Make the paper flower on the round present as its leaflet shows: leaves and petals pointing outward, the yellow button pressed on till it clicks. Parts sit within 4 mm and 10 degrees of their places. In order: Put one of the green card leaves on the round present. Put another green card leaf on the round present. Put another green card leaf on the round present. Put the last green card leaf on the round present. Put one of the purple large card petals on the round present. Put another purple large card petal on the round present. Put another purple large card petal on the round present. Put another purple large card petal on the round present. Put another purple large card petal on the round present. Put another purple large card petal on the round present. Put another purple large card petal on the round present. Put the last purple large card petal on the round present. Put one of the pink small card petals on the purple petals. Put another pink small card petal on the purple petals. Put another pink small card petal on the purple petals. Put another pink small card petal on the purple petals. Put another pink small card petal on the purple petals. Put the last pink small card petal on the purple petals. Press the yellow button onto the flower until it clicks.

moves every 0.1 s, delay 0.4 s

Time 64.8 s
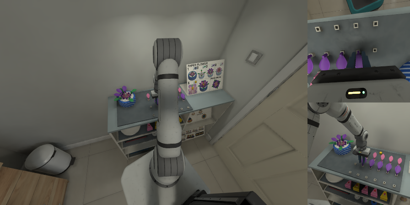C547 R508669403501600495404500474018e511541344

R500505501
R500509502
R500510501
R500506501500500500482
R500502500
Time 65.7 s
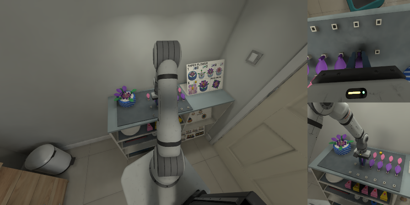C547 R508673404501600495404500474018e511543347

R500499500
R500495500
R499488500
R497473501500498500500
R493459501500494500500
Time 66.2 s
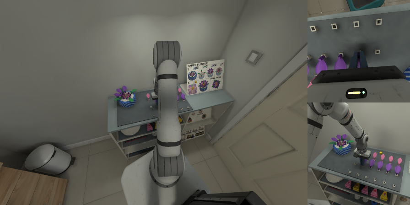C547 R508673404501600495404500474007e511543347

R484451502500485500500
R473452503500475500500
R462463505500466501500
R455476507500460501500
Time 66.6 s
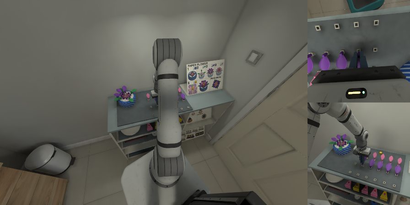C547 R507666404502600495404500472007e510540344

R452489507500457501500
R452497507500456501500
R452500506500456501500
R452500507500456501500
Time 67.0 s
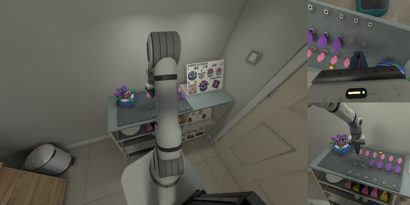C547 R495648406503600497422500437007e506534335

R451500507500455501500
R451500507500455501500
R452500506500456501500
R452500506500456501500
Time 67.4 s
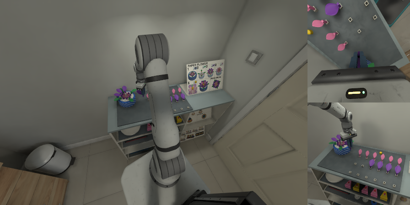C547 R474646408504600499475500403007e497535335

R452501506500456501500
R453502507500457502500
R459508506500462502500
R467515504500469501500
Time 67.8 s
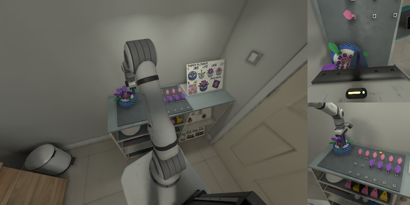C547 R454646411503600501538499408007e488540338

R479517502500480500500
R489513501500490500500
R497506501
R500501500500499501500
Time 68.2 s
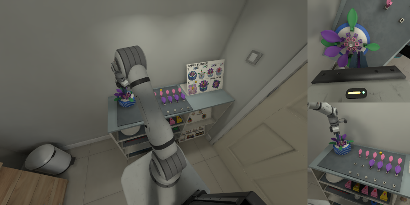C547 R436649413501600502583500444007e479546341

R500500500
hold
hold
R500501500
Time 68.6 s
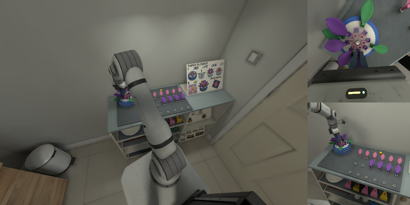C547 R431653413501600502590500456007e474550343

R499502499
R499504499
R500505500501500500500
R501506500
R500506500
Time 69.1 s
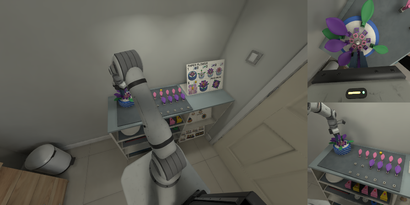C547 R431653414501600502590500456007e475550343

R500506500
R500504500
R500502500500500500514
R500500500500500500503
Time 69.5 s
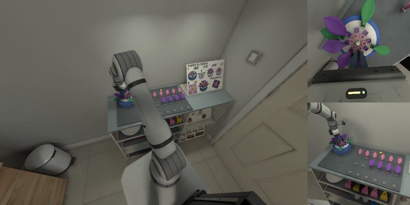C547 R431656413501600503590501456007e474551344

hold
hold
hold
hold
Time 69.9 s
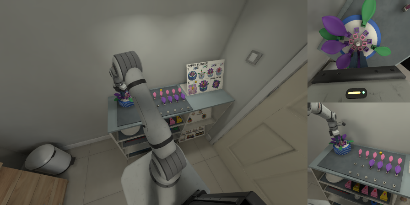C547 R431657414501600503590501456007e474552344

R500494500
R501488499500501500500
R506485499500504500500
R513488499500509500500
R527493498500520500500
R540497497500530499508
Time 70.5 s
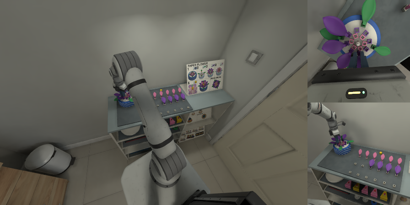C547 R431656414501600503590501456010e474551344

R551499496500538499500
R556500495500542500500
R558500495500544500500
R559499495500544499500
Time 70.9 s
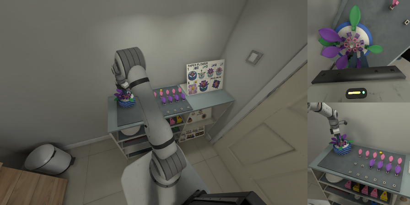C547 R439652413501600503579501439010e478547342

R558499495500544499500
R558500496500544499500
R559500495499545499500
R559500496499545499500
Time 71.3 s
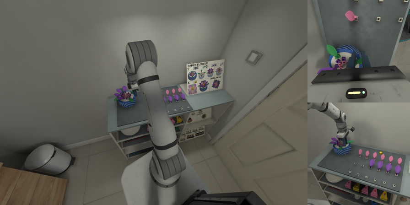C547 R462652412502600501530501405018e489541340

R559502495499544499500
R558506495500544499500
R557517496500543499500
R554528496499541499500
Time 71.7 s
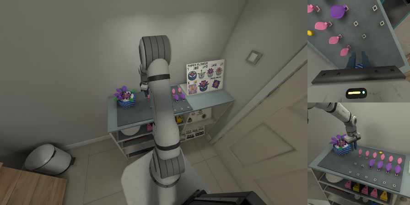C547 R487652410503600499466500406018e500537338

R545535497499534499500
R534535497500526499500
R519525498500515499500
R508514499500506499500
